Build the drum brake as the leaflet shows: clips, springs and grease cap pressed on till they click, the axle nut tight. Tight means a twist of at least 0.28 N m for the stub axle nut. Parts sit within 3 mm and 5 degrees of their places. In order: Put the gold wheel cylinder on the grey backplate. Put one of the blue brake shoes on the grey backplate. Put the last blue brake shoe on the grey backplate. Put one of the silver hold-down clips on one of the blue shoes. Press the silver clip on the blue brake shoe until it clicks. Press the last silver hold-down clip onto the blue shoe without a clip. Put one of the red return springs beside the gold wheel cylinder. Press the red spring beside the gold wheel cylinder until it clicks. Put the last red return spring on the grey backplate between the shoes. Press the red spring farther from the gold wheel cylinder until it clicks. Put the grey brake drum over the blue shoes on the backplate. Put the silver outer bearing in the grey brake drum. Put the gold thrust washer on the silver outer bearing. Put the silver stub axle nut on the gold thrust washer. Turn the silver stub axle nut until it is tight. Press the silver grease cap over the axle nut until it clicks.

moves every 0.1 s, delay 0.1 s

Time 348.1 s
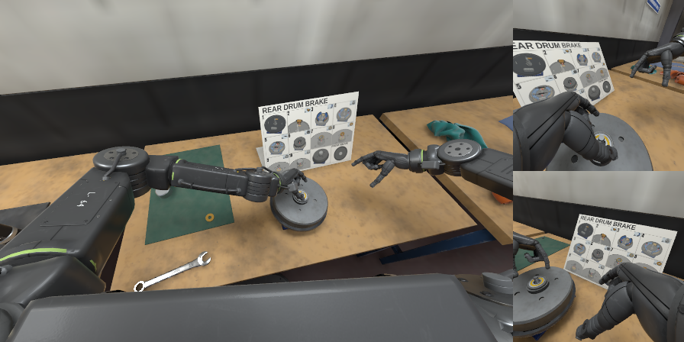C555 R586612328448583481465499594051t513496605i513582605m505537563r492534555l482532550e628548247 L538620320566572481471501404042t512498605i512423606m505464562r492466556l482468550e428575304 E497554

hold
Lt500506499
hold
hold
L489498498501501502500t500497501i500503501
L477497496502502503500t500492501i500508498
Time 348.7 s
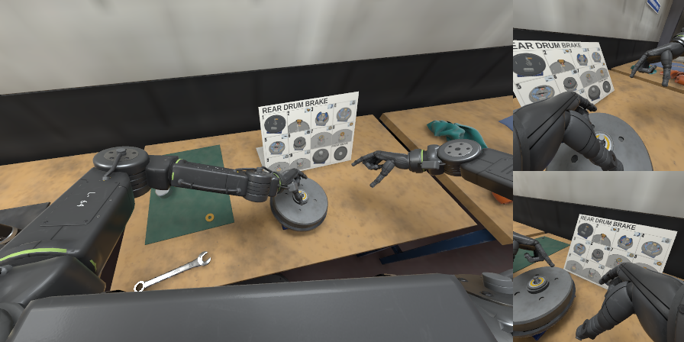C555 R586612328448583481465499594051t513496605i513582605m505537563r492534555l482532550e628548247 L538620319566572481471501404060t513510603i512413604m505464562r492466556l482468550e428575304 E497554

L460496494503504505500t500490498i500512492e468480496
L446496492505506508500t500488492i500511488e458472493
L436496491506508511500t500489487i501510488e452462490
L431496490508511514500t500490489i500503494e452457486
L429497490510513517500t500496494i501504498e456450484
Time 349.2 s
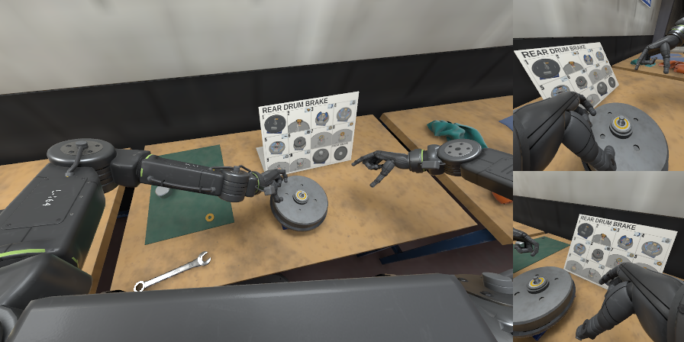C555 R586611328448583481465499594051t513496605i513582605m505537563r492534555l482532550e628548247 L520619317557580481464504407033t513493595i513431592m505464562r492466556l482468550e415568302 E497554

L429497490511515520500t500497498e458447481
Re500501500 L429497490512516521500t500499500i500502499e463446478
L428498490512516522500t500495499i500505498m500500499r500500498l500499499e466450474
L429499489512516522500t500498499i500501500m500500501r500501500l500500501e464460468
L431500490511515522500m500500501e464475463
